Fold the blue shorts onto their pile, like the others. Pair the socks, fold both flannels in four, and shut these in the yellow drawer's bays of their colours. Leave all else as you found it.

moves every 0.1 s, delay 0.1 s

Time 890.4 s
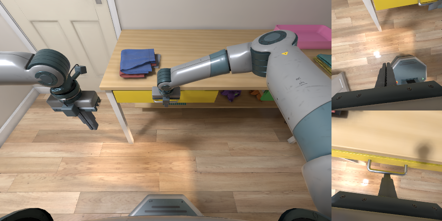C552 R500661382500595530600500500000e574558340 L431624322500600500600500500002e352542295 E500552

R500497506
R500497507
R500497507
R500497506
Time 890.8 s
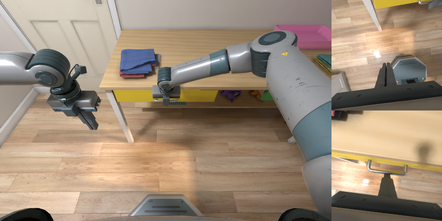C552 R501661384500595530600500500000e573559340 L431624322500600500600500500002e352542295 E500552

R500497506
R499497506
R499497506
R499497506
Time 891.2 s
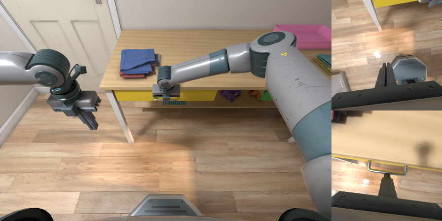C552 R500661385500595530600500500000e573559340 L431624322500600500600500500002e352542295 E500552

R500496507
R501499499500500500500
R500498500501500500500
hold
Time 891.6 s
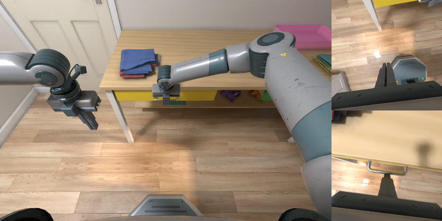C552 R501661385501596529600500500000e573559340 L431624322500600500600500500002e352542294 E500552

hold
hold
hold
R500497499502500501500
R499495491
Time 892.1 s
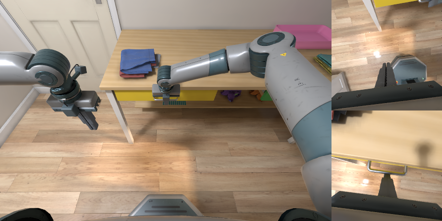C552 R500661385501595530600500500000e573559340 L431624322500600500600500500002e352542295 E500552

R500494481501501501514 L501499499500500500505
R502493469499501500507
R505492462498501500500e509492499 L501499499500500500510
R507489461497500500500
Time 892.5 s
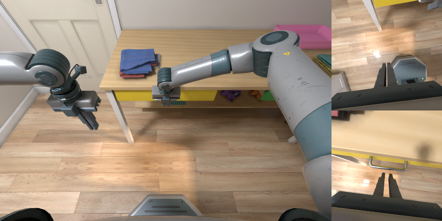C552 R501659376500595530600500499004e576557340 L432624322500600500600500500014e352542294 E500552

R510487464496500500523 L501499499500500500513
R513483467496500500500
R517479469495500500534 L501499499500500500513
R521476470495500500500
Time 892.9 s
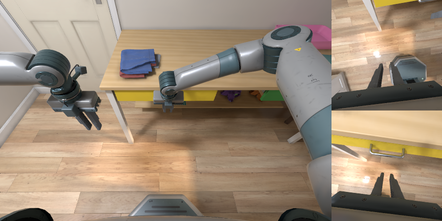C552 R504655366500596527600501499039e582553339 L432624322501600500600499500039e352543294 E500552

R525474471495500500513e527479493 L501498499500500500512
R527473472495500500500e530477491
R529471474495500500513e531477489 L500499499501500501513
R531472474495500500500e532480487
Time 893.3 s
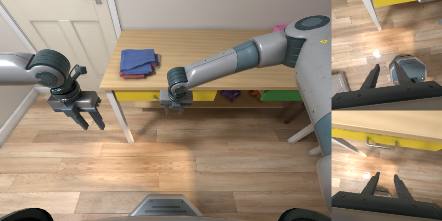C552 R512646356499598522600501499064e592545336 L432624322501600500600499500064e352543294 E500552

R532473475495500500512e533480486 L501499499500500500513
R532475475495500500500 L501499499500500500500
R531477477495500500512 L501499499500500500512
R532479477494500499500
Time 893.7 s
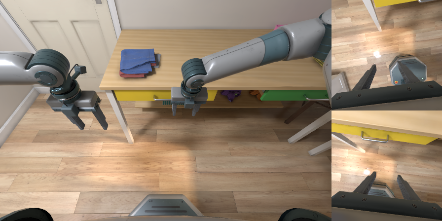C552 R523637347499599516600501499089e604538331 L431624322500600500600500500089e352543295 E500552

R533480479494500499512 L501499500500500500512
R534481479494500500500
R535481479495500500513 L501499499500500500512
R536482479495500500500
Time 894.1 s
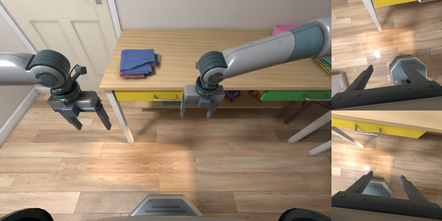C552 R535630340499599510600501499113e617535323 L431624322500600500600500500113e352543295 E500552

R536483479495500500509e533490473 L500499499500500500510
R535485482495500500500 L500499499
R531487485496500499504 L500499499500500500504
R525490489497500499500
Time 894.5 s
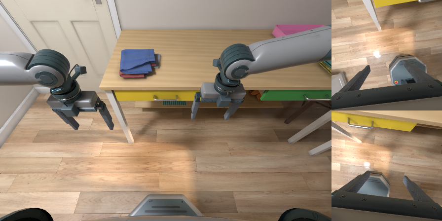C552 R548623333499600504600501499128e629531313 L431623322501600500600499500128e352542294 E500552

R519493492497500499500
R511497495
L500499500
R501499498500500500500
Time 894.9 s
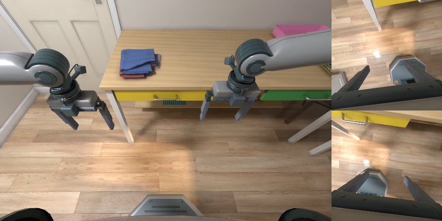C552 R553621331499600501600501499128e633531309 L431623322501600500600499500128e352542294 E500552

hold
hold
E498497
E489481
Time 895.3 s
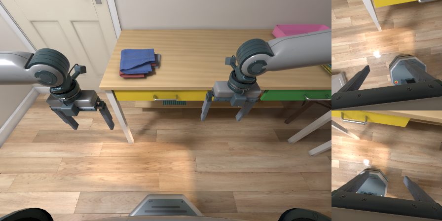C552 R553621331499600502600501499128e633531309 L431623322501600500600499500128e352542294 E500552

E471452
E452419
E437395
E434388
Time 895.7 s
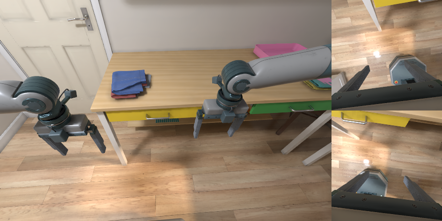C540 R539626335499600501599501512128e621536324 L420628310501600500599499513128e345547272 E492539

E442401
E460432
hold
hold
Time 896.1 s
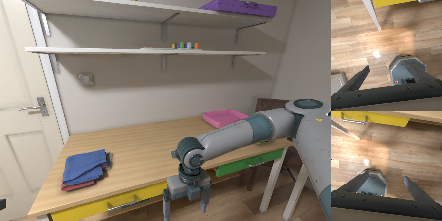C517 R514635340499600501594501535128e596544349 L403637288501600500594499535128e339556234 E479517

hold
hold
hold
hold
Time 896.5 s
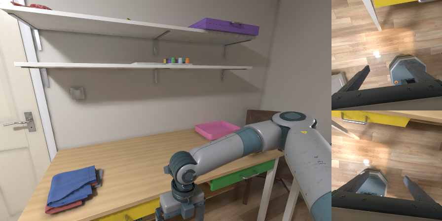C515 R512636340499600501593501537128e594545351 L402638287501600500593499537128e338557231 E478515

hold
hold
hold
hold
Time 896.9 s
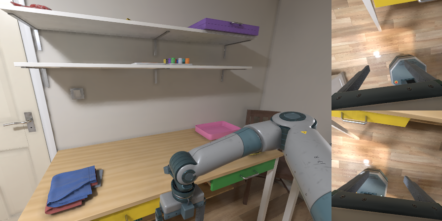C515 R512636340499600501593501537128e594545351 L402638287501600500593499537128e338557231 E478515

hold
hold
hold
hold
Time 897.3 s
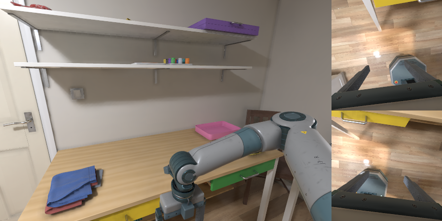C515 R512636340499600501593501537128e594545351 L402638287501600500593499537128e338557231 E478515

done
